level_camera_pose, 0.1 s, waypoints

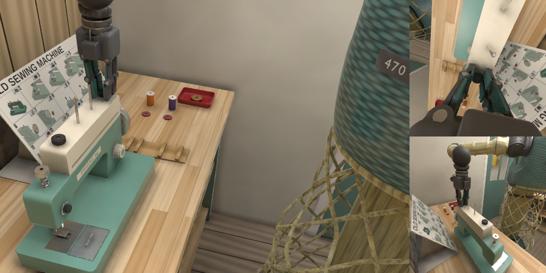R -208 424 765, 0 100 0, -98 0 19, 22. Base. Camera 694, 5 58 81, 100 -9 0
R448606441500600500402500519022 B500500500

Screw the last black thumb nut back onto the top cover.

R448606441500600500402500518035
